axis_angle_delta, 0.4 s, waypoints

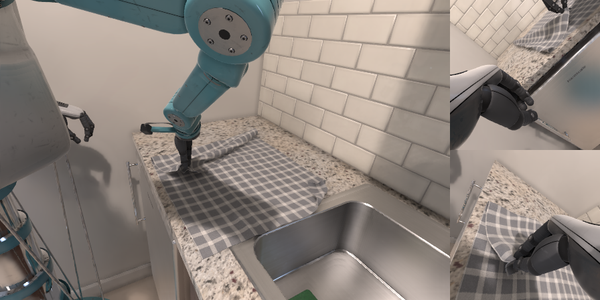R 303 -343 972, 1 1 -100, 94 33 2, 0, tips 14 37 125, 21 49 125, 6 49 126. L 308 31 976, 12 -13 -98, -66 73 -18, 10, tips 15 -34 124, 21 -59 125, 4 -60 125. Camera -243 -619 1324, 85 25 -46, 30 -95 5

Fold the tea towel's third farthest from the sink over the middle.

right position: -4.8 1.2 -3.4; rotation: -0.03 0.15 -0.99 6.5; thumb: 0.5 3.5 -1.6; index: -0.3 -1.8 -0.9; middle: -0.1 -1.1 -0.7
left position: 0.0 0.0 0.0; gripper: 1.0; thumb: 0.0 0.0 0.0; index: 0.0 0.0 0.0; middle: 0.0 0.0 0.0
